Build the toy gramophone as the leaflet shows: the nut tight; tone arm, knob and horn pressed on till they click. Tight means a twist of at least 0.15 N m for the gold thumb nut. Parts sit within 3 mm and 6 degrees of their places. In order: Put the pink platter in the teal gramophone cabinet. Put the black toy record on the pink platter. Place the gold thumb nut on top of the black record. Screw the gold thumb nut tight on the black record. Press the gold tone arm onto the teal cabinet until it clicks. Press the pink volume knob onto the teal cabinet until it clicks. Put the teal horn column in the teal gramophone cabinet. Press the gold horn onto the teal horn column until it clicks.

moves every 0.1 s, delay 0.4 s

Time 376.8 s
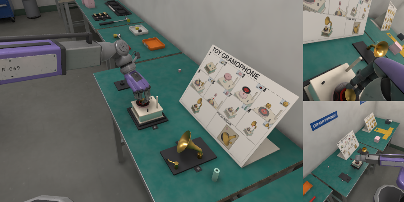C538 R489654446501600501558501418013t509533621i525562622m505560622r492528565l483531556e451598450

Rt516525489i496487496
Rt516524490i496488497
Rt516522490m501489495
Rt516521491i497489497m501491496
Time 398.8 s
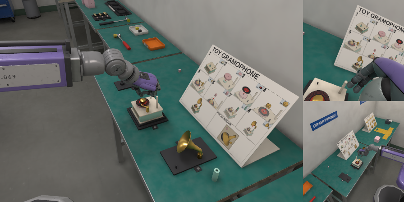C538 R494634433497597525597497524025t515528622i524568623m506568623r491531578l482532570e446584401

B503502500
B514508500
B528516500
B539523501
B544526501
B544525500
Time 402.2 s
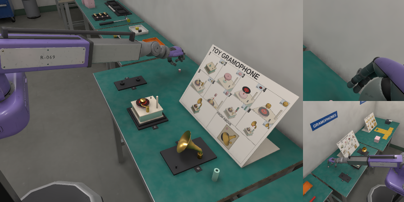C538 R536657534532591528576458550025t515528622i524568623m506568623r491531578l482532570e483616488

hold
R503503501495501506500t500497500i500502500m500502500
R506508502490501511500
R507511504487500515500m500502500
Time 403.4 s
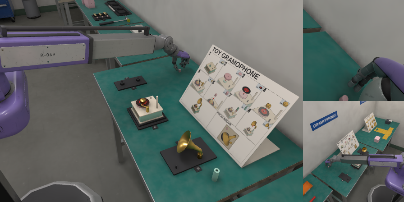C538 R539668537503600503582496558030t515525622i524570623m506570623r491531578l482532570e499613501

hold
R499499500t500504500i500496500m500497500
R498499501t500506500i500495500m500495500
Ri500494500m500495500
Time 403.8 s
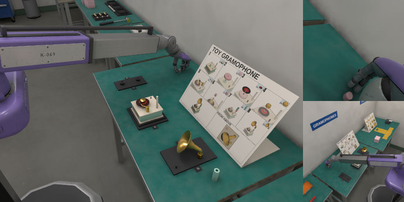C538 R539670537500600500582500558030t515525622i524570623m506570623r491531578l482532570e500614501

Rt500505500i500494499m500495500
Rt500504500i500494499m500495500
Rt500504500m500495500
Rt500504500m500495500
Rt500504500
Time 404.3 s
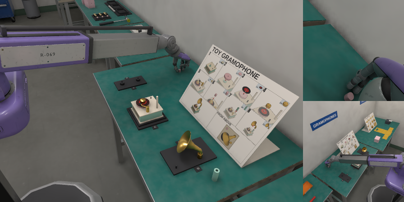C538 R539670538500600500582500558019t515530622i524564623m506565623r491531578l482532570e500614502

hold
Rt500499500m500500499
hold
hold
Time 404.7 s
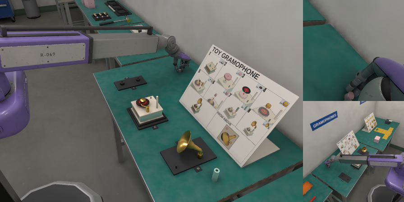C538 R539670538500600500582500558009t515535622i524559622m506559623r491531578l482532570e500614502

hold
R499495499t500503499i500503501
R499491499t500508497i500501500m500498499r500499497l501500499
R499485499r500499496l501499496
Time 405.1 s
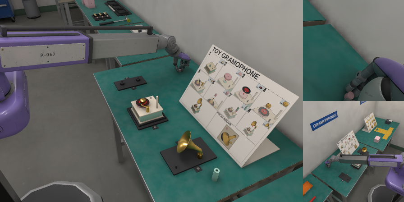C538 R539670538500600500582500558010t515534622i524559622m506559622r491531578l482532570e500614502

R499481499t500503499
R499485499r500499496l501499497
Rr500499496l501500498
Rr500499496
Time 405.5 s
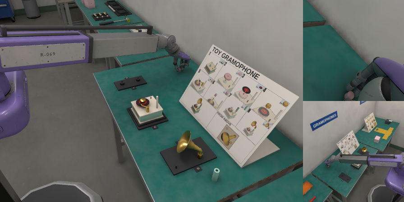C538 R539668538500600500582500558008t516537621i524561622m506559622r491531577l482532569e500611502

R500499499
hold
B496500500
B483500500
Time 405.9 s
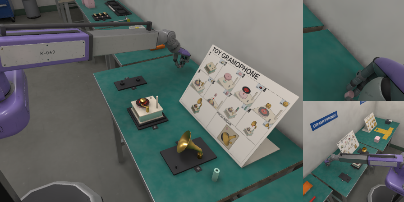C538 R539664538500600500582500558008t516537621i524561622m507559622r491530572l483531564e500608502

B469500500
B462500500
B467500500
B481500500
hold
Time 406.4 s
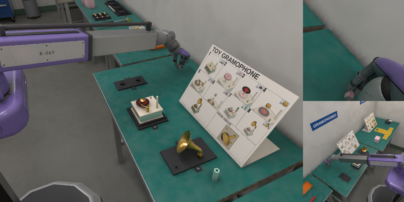C538 R535665536500600500582500558008t516537621i524561622m507559622r491529572l483531564e494608499

hold
Rm500497499r500500497
Rl501500500
hold
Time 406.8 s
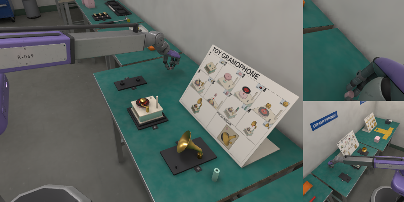C538 R524663531501600500582499558008t516537621i524561622m507559622r491529572l483531564e486608496

Rr500500497
hold
Rt500503499l501500500
hold
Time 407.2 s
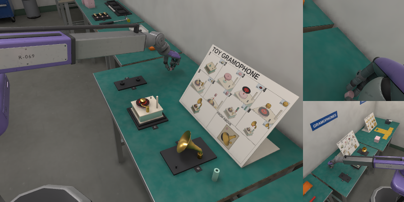C538 R525664531500600500582500558008t516537621i524561622m507559622r492530571l483531563e486608496

Rr500500497
hold
R498494493500502500500
R495488485500504500500
R490485472500507500500
R485485461500509500500m499497499r500500497l501500500
R483487453500511500500
R482488449500512500500
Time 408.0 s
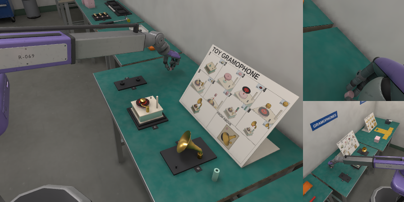C538 R524662529500600500583500555008t516537621i524561622m507559622r492529570l483531562e485607494

R481489447500512500500
R480489446500512500500l500500501
R481489447499512500500t499503499
R482489448499512501500
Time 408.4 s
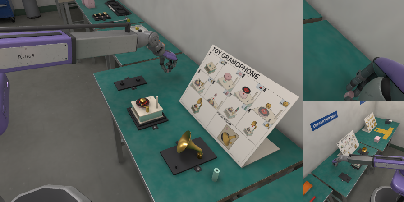C538 R518657512500600501590499543008t516537621i524561622m506559622r492529569l484531561e476602480

R483489447499512501500
R483490446500513500500
R483490445500513500500
R482490446499512500500
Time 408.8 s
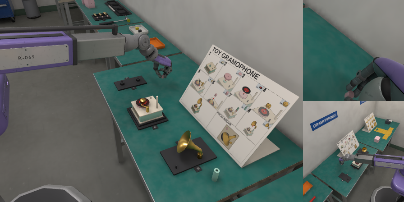C538 R511653492500600501596499528008t515537621i524561622m506559622r492529568l483531561e465598465

R481492448499512501500
R482496452499511501500
R487504466499508500500
R493512480499506500500
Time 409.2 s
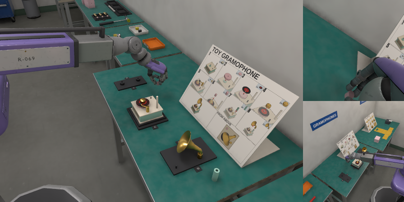C538 R504650471500600501599499511008t515537621i524561622m506559622r492529568l483531561e456595449

R498512493
hold
hold
hold
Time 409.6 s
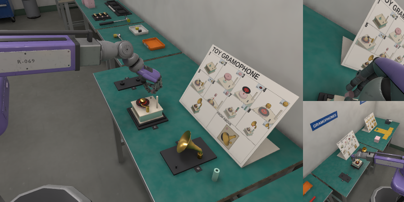C538 R499651457500600500600500499008t515537621i524561622m506559622r492529568l483531561e450595440

R497501500501500500500
R495502500502500499500
hold
R498500499m500497499
hold
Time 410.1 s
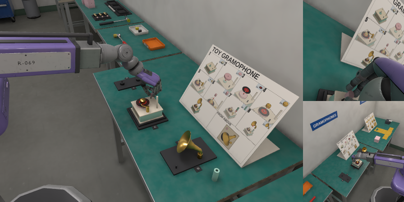C538 R499653456500600500600500498008t515537621i524561622m506559622r492529568l483531561e450597440

hold
hold
R500501499
R500502498
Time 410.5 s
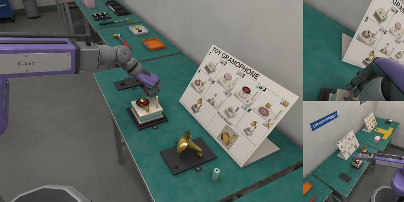C538 R497653456501600502600499498007t515537621i524561622m506558622r492529568l483531561e448597439

R500502498
R499502499
R499502499
R500502499
hold
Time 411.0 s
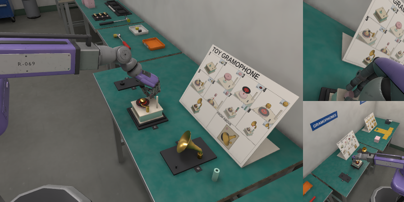C538 R497654456501600502600499498007t515537621i524561622m506558622r492529568l483531561e448598439

hold
hold
R499500499
R499502499
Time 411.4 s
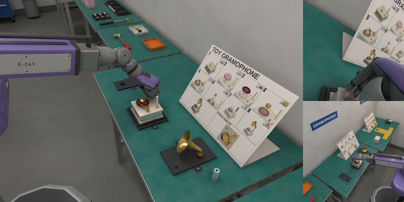C538 R497655456501600502600499498007t515537621i524561622m506558622r492529568l483531561e448599439

R499503499
hold
R500502500
R500502500
R500503500
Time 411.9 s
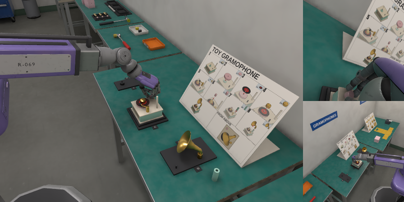C538 R497656456501600502600499498007t515537621i524561622m506558622r492529568l483531561e448600439

R500503499
hold
Ri499499500
R500500499
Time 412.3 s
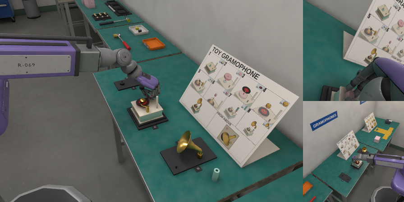C538 R497657456501600502600499498007t515537621i524561622m506558622r492529568l483531561e448600439

R499498499
R499497499
R500496499
hold
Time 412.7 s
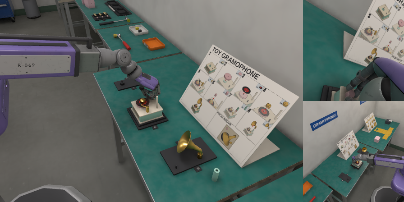C538 R497657456501600502600499498007t515537621i523561623m506558622r492529568l483531561e448600439

hold
hold
R499499499m500498499
R499500499t500501500i500499500m500499500r500500499l501500500
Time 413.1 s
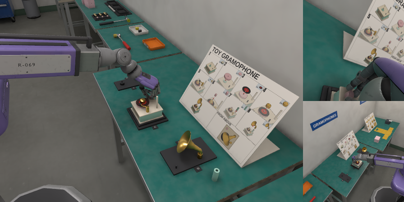C538 R497656456501600502600499498008t515537621i523561623m506558622r492529568l483531561e448600439

Rt500499500i500501500m500501500r500500499l500500499
R500500499r499500500l500500501
Rt500499500i500501500m500501500r500500501l500500501
Rt500498500i500502500m500501500r500500501
Rt500497500i500503500m500503500r500500499
Rt500492500i500507500m500508500r500500502l500500502
Rt500491500i500508500m500509500r500501503l500500504
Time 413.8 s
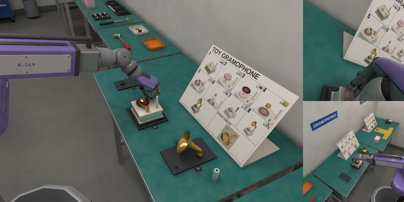C538 R497656456501600502600499498010t515536621i523562623m506559622r492529569l482530561e448600439

Ri500505500l501500505
Ri501501500r499501503l501500504
R499493499t500498500i501501500m500502500r499501503l500501502
R499483499t500496501i500503500m500504501r499501503l500501503
R501470495500499498500i500503500r500501503
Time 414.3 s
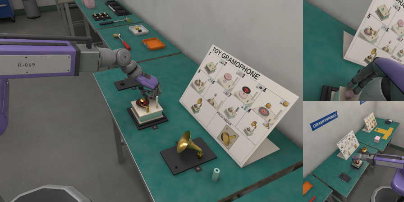C538 R497656456501600502600499498026t515527621i523570623m506568622r492530572l482530564e448600439

R505461488500498495500l500501502
R510460475501498493500r500500502l500501502
R516469462501498493500t500499500l500501502
R521481452501498493500
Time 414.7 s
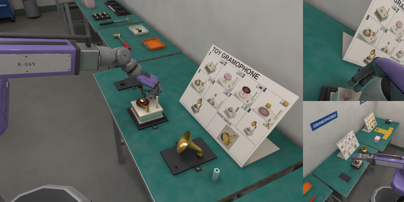C538 R497652456501600502600499498033t515524622i524572623m506572623r491531576l482531568e448595438

R523490448500497492500
R523495446500497492500
R524498446500498492500
R524498446500498492500
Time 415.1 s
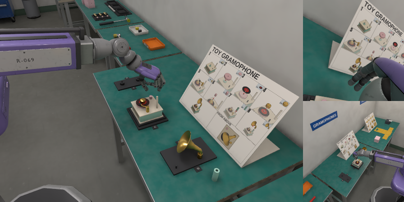C538 R502639446509600503600491501036t515522622i524573623m506573623r491531578l482532570e448587426

R524498445500498491500
R523498447500498492500
R523500446500498492500
R524500447499498493500
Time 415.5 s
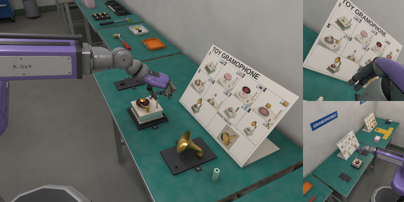C538 R512637425519598504598480505036t515522622i524573623m506573623r491531578l482532570e452589408

R524500447497499494500
R523500449496499496500
R522500448496499496500
R523501449496499496500
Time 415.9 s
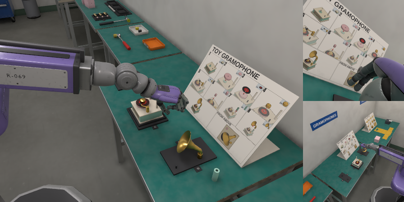C538 R522636404530595505595470509036t515522622i524573623m506573623r491531578l482532570e457592390

R524504450496499496500
R526511454496499496500
R527521462496499496500
R526529472496499496500
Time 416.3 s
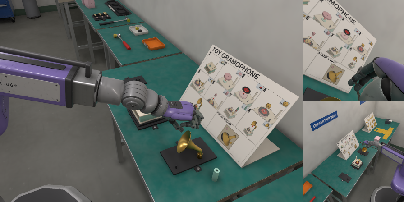C538 R532636383535594502593465512036t515522622i524573623m506573623r491531578l482532570e465594375

R522530484497500497500
R514523493498500498500
R506511498
hold
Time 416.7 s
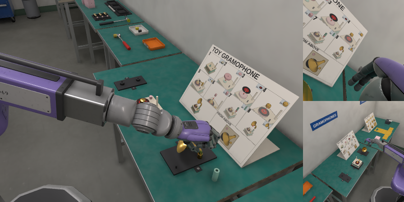C538 R542642366540592498591461515036t515522622i524573623m506573623r491531578l482532570e475602362

hold
hold
hold
hold
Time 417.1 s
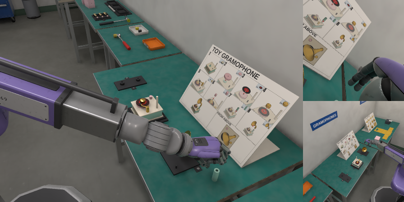C538 R548650363542591496590459516036t515522622i524573623m506573623r491531578l482532570e479608361

hold
R499499501
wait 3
R504505500501500507500
R509510499501500513500
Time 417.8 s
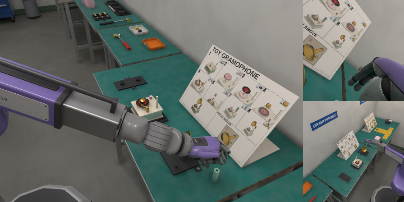C538 R547650363542591496590459516036t515522622i524573623m506573623r491531578l482532570e478608361

R511513498502500517500
R508513497502500518500
R506513497502500518500
R506515497501500518500
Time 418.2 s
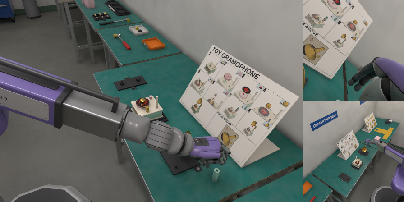C538 R549652363534594497593467516036t515522622i524573623m506573623r491531578l482532570e483607361

R504516499501500515500
R502517500501500511500
R500515500
R499512500500500502500
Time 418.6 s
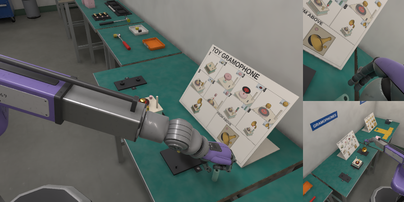C538 R551659362510599499598490516037t515522622i524574623m506573623r491531578l482532570e495605359

R499507500
hold
hold
hold
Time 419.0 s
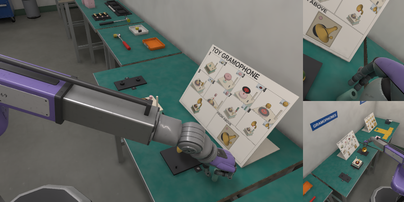C538 R551665362500600500599500515037t515522622i524574623m506573623r491531578l482532570e500608358

R499498500t500503500i500498500m500497500
R498498501t500506500i500495500m500494500
Rt500509500i500492500m500491500
Rt500510500i500490500m500490500
Rt500505500i500495500
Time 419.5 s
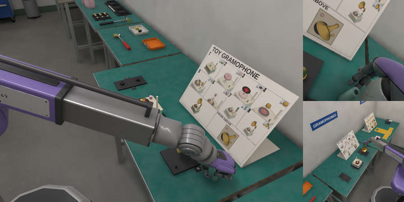C538 R551666362500600500599500515035t515522622i524573623m506572623r491531578l482532570e500609358

Rt500505499i500495499m500495499
Rt500501499i500499500m500498499
Rt501505498i499498499m500497498r500499497l501500499
Rt500504499i499499500m500498499r500499496l501500497
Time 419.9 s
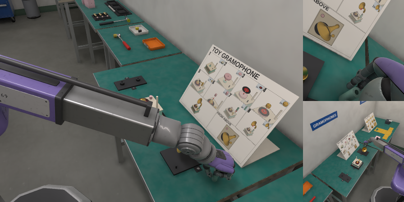C538 R551666362500600500599500515015t515532622i524563623m506561623r491531578l482532570e500609359

Rr500499496l501499496
Rr500499496l501499497
Ri500498499m500498499r500499496l501500497
Rm500497499r500499496
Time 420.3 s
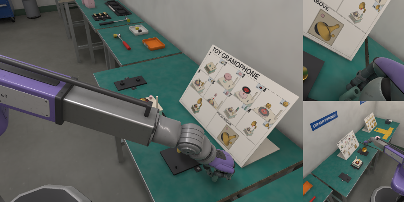C538 R551666362500600500599500515011t515534621i523562623m506559622r492531577l482532568e500609359

R500497500
R500493501
R499487501
R499480500500499500500
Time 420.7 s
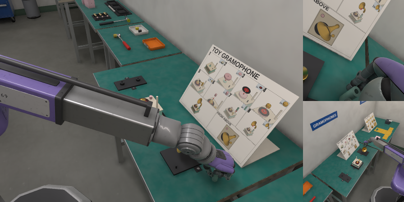C538 R551666362500600500599500515011t515534622i523561622m506559622r492530572l483531564e500609359

R498471503
R496461511500497500500t500504499r500500498l501500500
R492460524500496500500i500498500r500500497
R489464538500496500500
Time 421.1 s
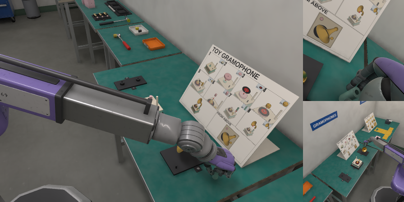C538 R551661363500600500599500516011t515534622i523561622m506559622r492530572l483531564e500605359

R486474547500496500500t500505498l501500500
R484481552500496500500r500500497l501500499
R483485552501496500500
R482488552501496500500
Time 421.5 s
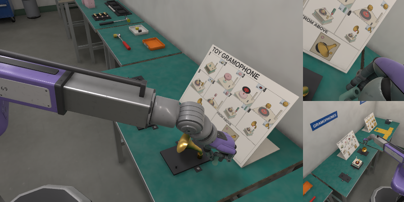C538 R549647371500600500598500520011t515534622i524561622m506559623r492530570l483531563e497593365

R479489552501496500500
R475489550500496500500
R470488549500495501500
R465488546501495501500
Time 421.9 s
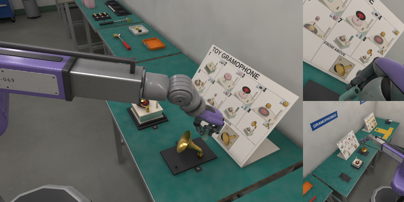C538 R542641392500600500597500525010t515535621i524561622m506559623r492530569l483531561e491587382

R462488542501496500500
R459488541501496500500
R459488540501496500500
R459489540500496501500
